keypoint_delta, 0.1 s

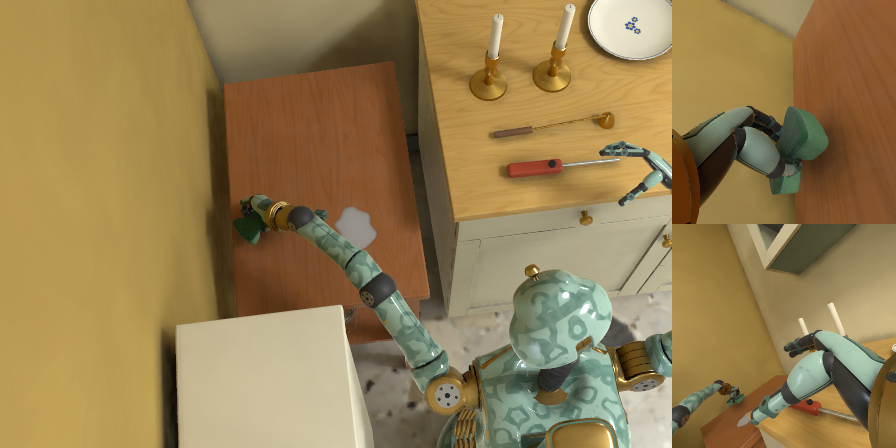R 402 1486 709, -95 17 -24, -29 -37 88, 81, tips 13 -10 103, 18 89 104, 3 90 105. L -320 1705 736, -39 92 -11, 60 16 -78, 28, tips 14 -20 104, 17 -59 104, 3 -63 104. Camera 2499, -8 92 39, 100 8 0

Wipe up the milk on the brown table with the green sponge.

R500500500500500500500500500t500500500 L502496501485496519515504480t500489497i500511498m500509498
